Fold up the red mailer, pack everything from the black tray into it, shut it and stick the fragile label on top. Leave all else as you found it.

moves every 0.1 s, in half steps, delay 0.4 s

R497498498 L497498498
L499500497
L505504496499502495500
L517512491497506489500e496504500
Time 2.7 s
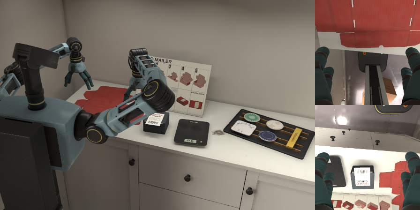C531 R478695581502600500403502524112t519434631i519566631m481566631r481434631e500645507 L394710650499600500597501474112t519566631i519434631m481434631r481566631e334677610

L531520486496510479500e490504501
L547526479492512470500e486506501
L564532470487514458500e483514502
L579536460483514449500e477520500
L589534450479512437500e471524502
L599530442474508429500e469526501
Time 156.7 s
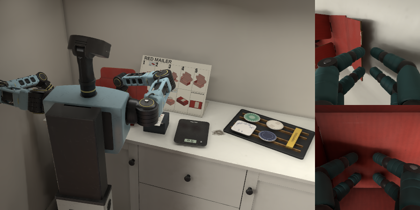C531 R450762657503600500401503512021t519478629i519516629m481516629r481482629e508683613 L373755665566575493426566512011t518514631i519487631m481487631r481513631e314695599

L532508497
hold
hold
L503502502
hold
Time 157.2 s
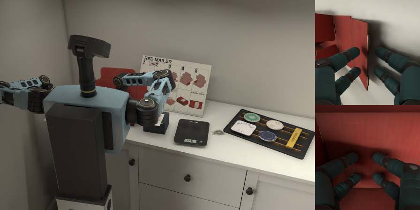C531 R450762657503600500401503512021t519478629i519516629m481516629r481482629e508683613 L380757665569572492429570512022t518519631i519481631m481481631r481519631e315697600

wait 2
Lt500495500i500505500m500505500r500495500
hold
Lt500495500i500505500m500505500r500495500
Lt500495500i500505500m500505500r500495500
Lt500495500i500505500m500505500r500495500
Lt500495500i500505500m500505500r500495500
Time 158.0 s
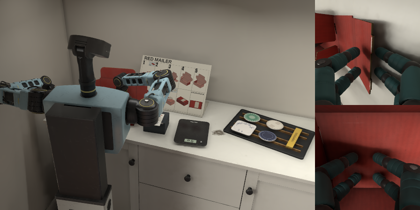C531 R450762657503600500401503512021t519478629i519516629m481516629r481482629e508683613 L381758665569572492429570512021t518518631i519482631m481482631r481519631e315697601

Lt500495500i500505500m500505500r500495500
Lt500495500i500505500m500505500r500495500
L503498502t500501500i500500499m500501500r500497500
L512482503500500507500t500493497i500511495m500511495r500489495
L524464502501500514500t500486492i500521488m500522487r500479488
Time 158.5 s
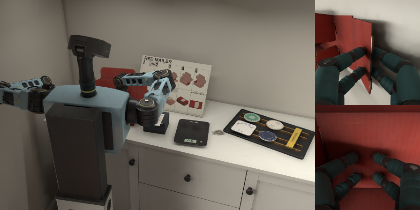C531 R450762657503600500401503512021t519478629i519516629m481516629r481482629e508683613 L381758665569571492429570512005t518510631i519489631m481490631r481511631e315697601

L536452502503500523500t500481489i500527484m500528482r500473482
Rt500501501 L543448502504500530500r500474483
L548450500504500537500t500484491r500475485
L551454500504500541500r500476485
L551460500506500545500t500485492e528478544
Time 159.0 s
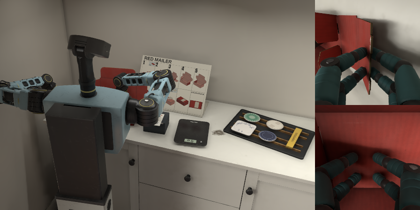C531 R450762657503600500401503512021t519478629i519516629m481516629r481482629e508683613 L383755664566574492427567512000t518507630i519493630m481493631r481507631e315696601

L554464499505500547500e538474554
L554470499506500550500e545474558
L555474497506498550500e557476565
L558478496506500550500e562482564
L558480496507500548500i500527483r500477486e574480568
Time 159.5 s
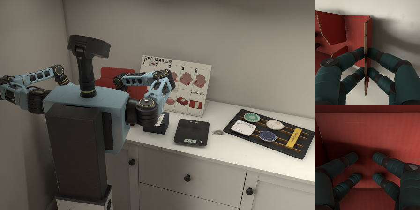C531 R450762657503600500401503513021t519478629i519515629m481516629r481481629e508684613 L391746664545589495412546514000t518506629i519493630m481493631r481506630e318693606

L559484495507500548500
L559488495507500548500
L560492496507500548500
L562496497506500550500t500487493i500528482m500528482r500478487
L562500497505500547500
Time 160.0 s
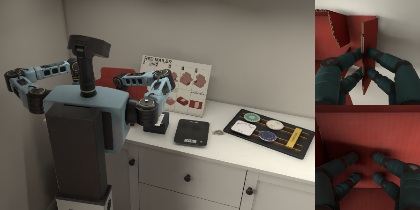C531 R450762657503600500401503513021t519478629i519515629m481516629r481481629e508683613 L400742662514599499402514515000t518505629i519492631m481492631r481505629e328688618

Rt500500501 L562504497505500547500
L557508498505500540500e609484531
Rm500505502 L548508498504500530500e587486521
L532508500503500518500t500487494m500529481r500479488e554490511
Le529496505
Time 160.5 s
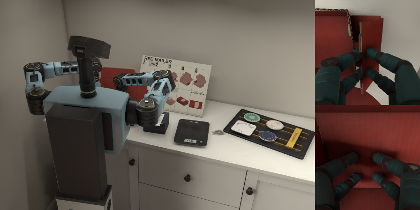C531 R450762657503600500401503513021t519478629i519516629m481516629r481481629e508684613 L410741661480598503403480515000t518505628i519492631m481492631r481505629e348685629

hold
hold
hold
hold
L494494506499500486500t500493498i500515492m500516492r500489495e469486494
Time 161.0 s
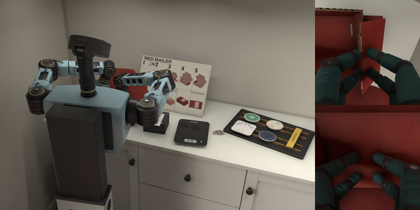C531 R450762657503600500401503513021t519478629i519516629m481516629r481482629e508684613 L415741660462592505409461514000t518506628i519492631m481491632r481505629e364682634

L479480509498500476500t500499500i500499500m500499500r500499500e441474486
L459462511496500463500t500502500i500498500m500498500r500502500e404470474
L442452513494500455500t500505500i500496500m500496500r500505500e385478463
L429454514494500450500t500513501i500489499m500489499r500512501
L421466512492500449500t500520501i500486499m500485499r500520501
Ri500505502 L418476510492500449500t500514502m500489499r500520501
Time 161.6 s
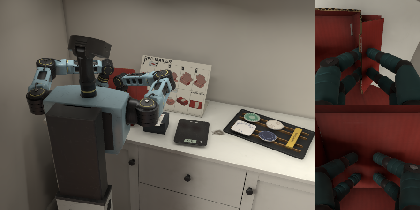C531 R451762657503600500401503513021t519479629i519516629m481517629r481482629e508684613 L414739661467594505407467514000t518506629i519489632m481489632r481506629e362680633

L416484509492500449500t500506501i500494500r500515500
L416490509494500450500r500503501
L420496511494500450500r500497501
L427506511494500450500
L434516510494500450500r500497500
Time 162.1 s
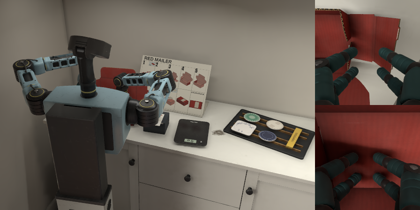C531 R451762657503600500401503513021t519479629i519516629m481517629r481482629e508684612 L401731663500600501401500515033t518525631i519476631m481476631r481526630e338679624

L439528509494500450500
L445538507494500450500
L449546508494498450500
L455550506495498453500
L460546505496498459500
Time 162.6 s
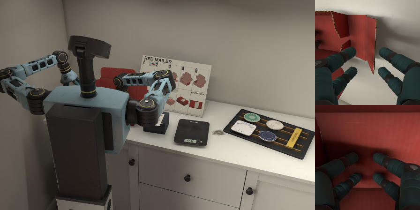C531 R451762657503600500401503513021t519479629i519516629m481517629r481482629e508684612 L387731664534594496407534515034t518525631i519475631m481475631r481526631e320684609

L470538504497498468500
L480524502499500478500
hold
hold
hold
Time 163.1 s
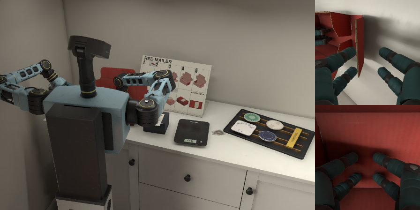C531 R450762657503600500401503513021t519478629i519516629m481516629r481482629e508684612 L379738665562578493423562512034t518525631i519475631m481475631r481525631e314689600

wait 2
L507526500498500499500t500504500i500496500m500496500r500504500
L516550500499500497500
L531564499499500495500r500503500
L546556501
L567516497
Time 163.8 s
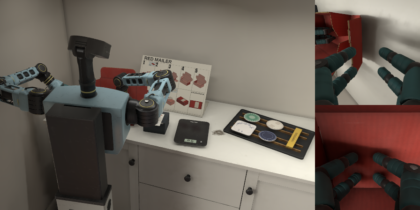C531 R450762657503600500401503513021t519478629i519516629m481516629r481482629e508684612 L377740665567573493428568512034t518525631i519475631m481475631r481525631e313691598

L586474495
L602448492e514486524
L610444490
L615460486
L613476485499500497500i500499500
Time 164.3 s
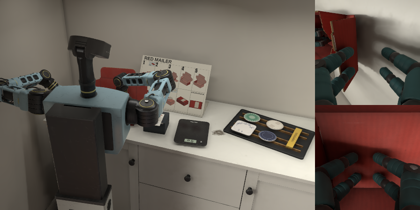C531 R450762657503600500401503513021t519478629i519516629m481516629r481482629e508684612 L383749665569572492429570512041t518529631i519472631m481471631r481529631e315693601

L608496486
L597510489
L570516495508498507500i500498500
L544514500517496519500
L523508504524494530500
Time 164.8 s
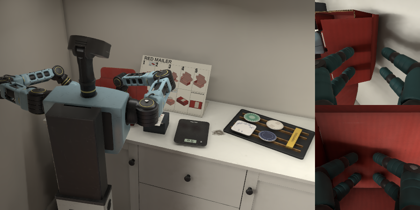C531 R450762657503600500401503513021t519478629i519516629m481516629r481482629e508684613 L404740662569572492429569512041t518529631i519472631m481471631r481529631e318692607

L513506505528492535500
L509506508529492538500e513472517
L509508508529492538500i500500501e521470524
Re502516501 L509510508528490539500e526474527
L511510509528490539500e531476530
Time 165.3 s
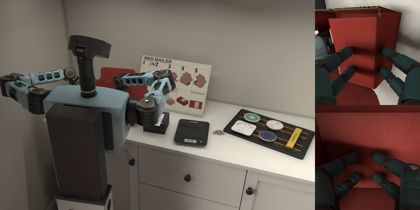C531 R450762657503600500401503513021t519478629i519516629m481516629r481482629e508684613 L417742661564577498424564515042t518529631i519470631m481471631r481529631e323692612

L511510509528492539500i500502500
L511510509529492538500
L511512509529492538500
L510512510529492538500i500502500
L508514509528492539500i500502500
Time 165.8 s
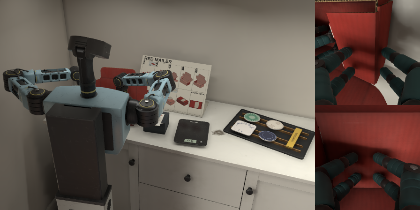C531 R450762657503600500401503513021t519478629i519516629m481516629r481482629e508684612 L418744662542589517410539520044t518529631i519469632m481471631r481529631e327687617

L508514509528492539500i500502500
L509514508528492539500i500502500
L509512508528492535500
L506510506530494524500
L499506502531498511500
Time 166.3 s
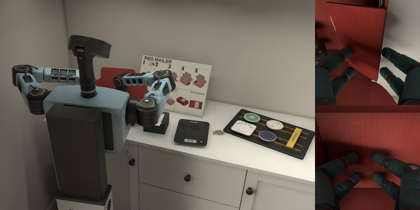C531 R450762657503600500401503513021t519478629i519516629m481516629r481482629e508684613 L419747665517592536403510520042t518529631i519470631m481471631r481529631e336684623

L491504499533502498500
L488504497536504493500
L486500496540504491500
Rr500497502 L486498496541504489500i500502499e477512491
L487492499541504489500e482508492
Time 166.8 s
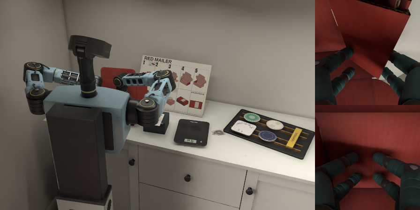C531 R451762657503600500401503513021t519479629i519516629m481517629r481482629e508684613 L420749666497584554402487515041t518529631i519471631m481471631r481530631e346684629

L488490500541504489500i500504499
L490492501535504492500
Rm500505502 L495494501527504493500i500505499
Ri500506502
Rt500499502r500496502 L497500501
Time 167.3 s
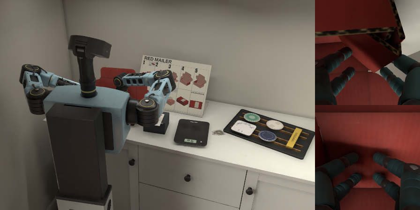C531 R451762657503600500401502513021t519479629i519516629m481517629r481482629e508684612 L417748666503567574402489514044t518529631i519469631m481471631r481529631e342686627

Li500505500
hold
Li500505500
hold
Rm500505502 Lt500496500i500502500m500505500r500495500
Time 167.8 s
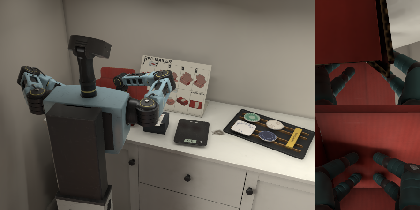C531 R451762657503600501401503513021t519479629i519516629m481517629r481482629e508684612 L416746666508553585401491515043t518529631i519470631m481471631r481529631e341688626

Li500501500
Lt500496500i500501500m500505500r500495500
Lt500496500i500501500m500505500r500495500
Lt500496500i500501500m500505500r500495500
Lt500496500m500505500r500495500
Lt500496500m500505500r500495500
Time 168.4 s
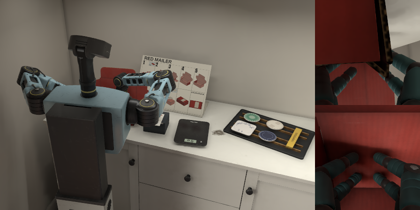C531 R451762657503600500401503512021t519479630i519517629m481517629r481482630e508684613 L416745666508553585401491515040t518525631i519469631m481475631r481526631e340688626

Lt500496500m500505500r500495500
Lt500496500m500505500r500495500
Lt500496500i500501500m500505500r500495500
Lt500496500m500505500r500495500
Lt500496500m500505500r500495500
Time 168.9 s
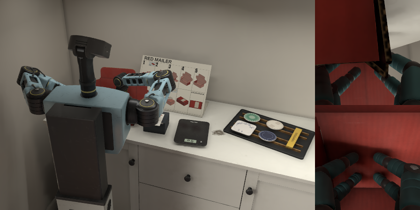C531 R451762657503600500401503513021t519479630i519517629m481517629r481482630e508684613 L416745666508553585401491515034t518519631i519469631m481482631r481519631e340688626

L501502503501500503500t500501500m500505500r500495500
L501504503501500514500m500505500r500495500
L503506502503500527500m500505500r500495500
L503508502505498535500m500505500r500495500
L506508501504500537500t500495498i500509498m500506497r500493497
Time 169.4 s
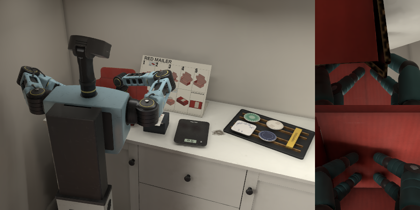C531 R451762657503600500401503513021t519479630i519517629m481517629r481482630e508684613 L416745666508553585401491515030t518515631i519469631m481489631r481511631e340688626

L503506502503500527500t500489496i500518496m500514492r500486492
Lt500486494i500525492m500520487r500480487
Li500522493m500519488r500481488
L497502501t500489496m500520489r500480489
Lt500489496
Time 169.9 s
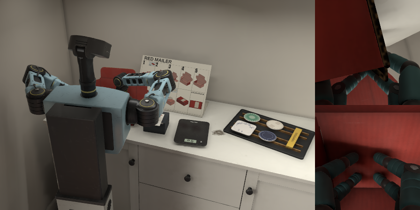C531 R451762657503600500401503512021t519479630i519517629m481517629r481482630e508684613 L417747666499551586405473514027t518514630i519471631m481494631r481506631e347688629

hold
hold
L497500501498500487500t500487494i500523492m500523486r500476486
L495500501496500475500t500484491i500528489m500527481r500472481
L493500500496500463500t500483491i500529488m500528481r500471480
L492504502495500460500t500482491i500528488m500529480r500470480
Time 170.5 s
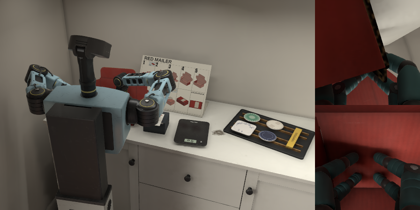C531 R451762657503600500401503512021t519479630i519517629m481517629r481482630e508684613 L417747666497550586406470514019t519510629i519475630m481495630r481506630e349688630

L495506501496500470500e463504481
L497510501
L502512501498500499500
L504514500501500510500
L507512500501500519500
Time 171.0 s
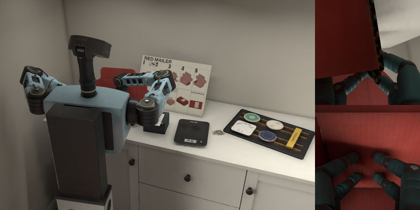C531 R451762657503600500401503512021t519479630i519517629m481517629r481482630e508684613 L416746666505552585402485514014t519509629i519479629m481495630r481505630e342689627

L509512501501500526500
L509512501502500529500
L507512500503500527500
L507510500501500519500i500524490
L504510500
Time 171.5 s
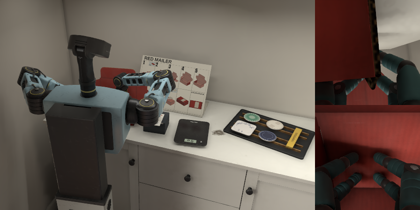C531 R451762657503600500401503513021t519479630i519517629m481517629r481482630e508684613 L416747666506552585402488514013t518508628i519480629m481495630r481505630e342689627

hold
L503510499498502503500
hold
hold
hold
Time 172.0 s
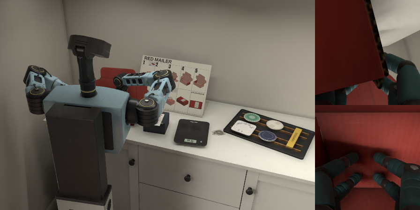C531 R451762657503600500401503513021t519479630i519517629m481517629r481482630e508684613 L416747666498550586404474513011t518508629i519481629m481496630r481505630e348688629

Lt500485492i500521492m500527482r500472481
L503512502t500487494i500517494m500524485r500475484
L503516502498500503500t500489495i500515495m500522487r500477486
L504520500500500504500i500513496m500520489r500479488
L504524500499500506500t500490496i500511497m500519490r500480489
L504528500499502506500t500491496i500513496m500518490
L504530500498502508500t500491496i500511496r500481489
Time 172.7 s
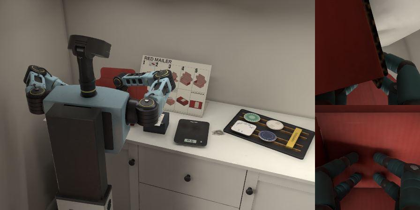C531 R451762657503600500401503513021t519479630i519517629m481517629r481482630e508684613 L416747666498550586405473514012t518509629i519481629m481496630r481505630e348688629

L503530502m500517491r500481490
L503530502t501491496i500509497m500516491
L502528501494500503500
Lt500491496r500480490
Li500507497m500514492
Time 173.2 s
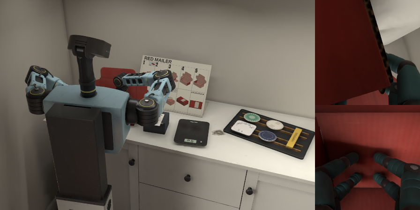C531 R451762657503600501401503513022t519479630i519517629m481517629r481482630e508684613 L417748666496549587406469513011t518510629i519483629m481496630r481507631e350689630

hold
hold
Lt500486493i500515494m500522486r500472484
L501526503493502500500t501482491i500521490m500526481r500467479
L502526501494502503500i500521490m500526481
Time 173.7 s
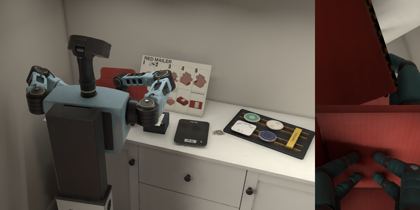C531 R451762657503600501401503513022t519479630i519517629m481517629r481482630e508684613 L417748666495548588406467512010t518510629i519484628m481497630r481509631e351690631

L503526502493502508500m500526481e516502505
L503526502494500510500e519502507
L503526502493500512500e519502507
Le516502505
hold
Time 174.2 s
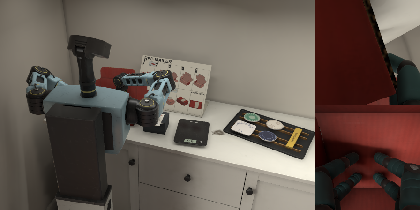C531 R451762657503600501401503513022t519479630i519517629m481517629r481482630e508684613 L417748666495547588407466513008t519509629i519485628m481499629r481508631e351690631

L502524504494502503500
hold
hold
hold
Lt500484492i500518491m500524483r500468480
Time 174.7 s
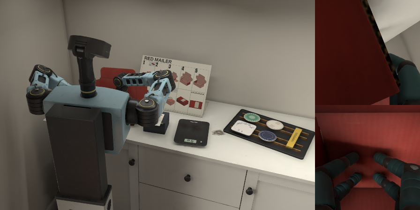C531 R451762657503600501401503513022t519479630i519517629m481517629r481482630e508684613 L417748666491547588409461512008t519509629i519486628m481499629r481509631e354689632

L503526502494500503500t500486493i500515493m500521485r500470482
L503528502493500505500t500487494i500513494m500520487r500472484
L503530502494502506500t500488494i500512495m500518488r500473485
L503530502493502505500t500489495i500511496m500517489r500474486
Li500510496m500517490
L502530504t500489495m500516490r500474487
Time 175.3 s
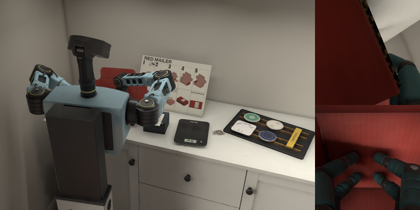C531 R451762657503600501401503513022t519479630i519517629m481517629r481482630e508684613 L417749666491546588409460512008t519509629i519486628m481499629r481509631e355688632

Li500508497m500515491r500474487
Lt500489495
Lr500475487
Lm500514491
Lr500475488
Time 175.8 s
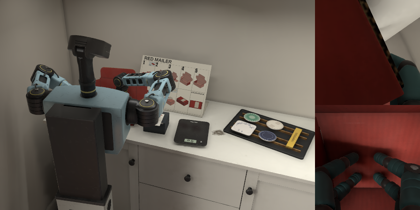C531 R451762657503600501401503513022t518479630i519517629m481517629r481482630e508684613 L417749666490545589411457512008t519510629i519486628m481500628r481510631e356689632

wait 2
L499526502492500498500t500484492i500516493m500521486r500467481
L499522502491502495500t500482491i500518491m500523484r500465479
L497518501492502491500i500518491m500523483r500465478
L497514501491502488500
L496512502491500488500r500465478
L496508502493500489500m500523483
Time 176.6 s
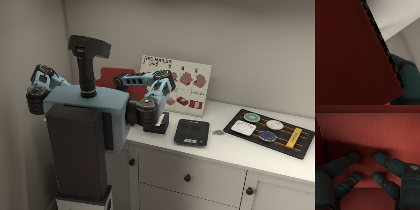C531 R451762657503600501401503513022t518479630i519517629m481517629r481482630e508684613 L417749666490545589411457512007t519510629i519487628m481500628r481511631e356689632

L497506501493500489500t500483491
L499504502494500490500
L499504502t500482491i500519490m500525482r500465478
hold
hold
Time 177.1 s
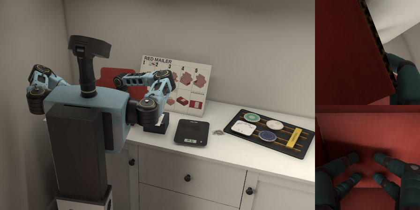C531 R451762657503600501401503512022t518479630i519517629m481517629r481482630e508684613 L417748666493548588408462513005t519509629i519488627m481500628r481509631e353688631

hold
L500508500
L500512500
L500514500
L500516500
L500518500
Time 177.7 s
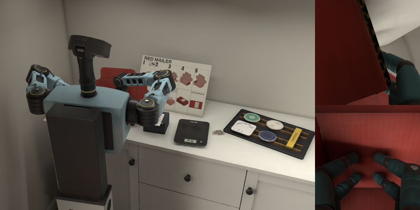C531 R451762657503600500401503512022t519479630i519517629m481517629r481482630e508684613 L417748666496549587407467514004t519508629i519488628m481501628r481508632e350688630

L500520500
L500522500
hold
L499522502
hold
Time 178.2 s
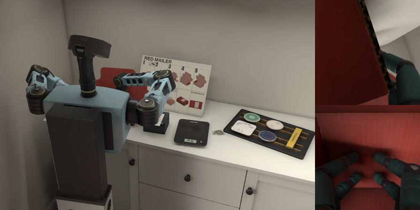C531 R451762657503600500401503512022t519479630i519517629m481517629r481482630e508684613 L417748666496548587407467514004t519508629i519488628m481501628r481508632e350688630

hold
L499524502
L500526500
L500528500
L499530502
hold
